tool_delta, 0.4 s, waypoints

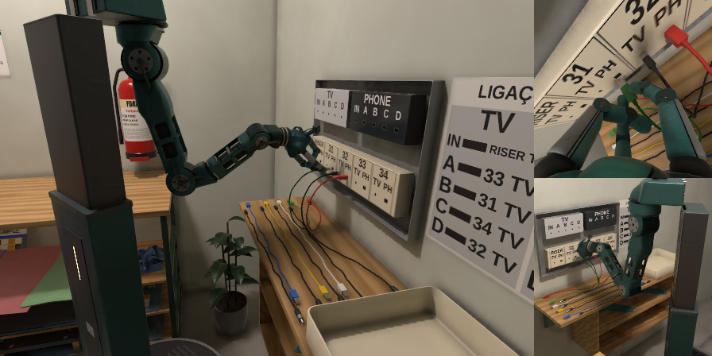R 181 271 1006, 73 67 13, -55 69 -46, 24, tips 0 30 106, 18 10 155, -9 5 153. Base. Camera 493, 0 30 95, 100 -1 0

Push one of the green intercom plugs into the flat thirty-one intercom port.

R500494506498501499486t500500500i494495497m507497497 B500500500
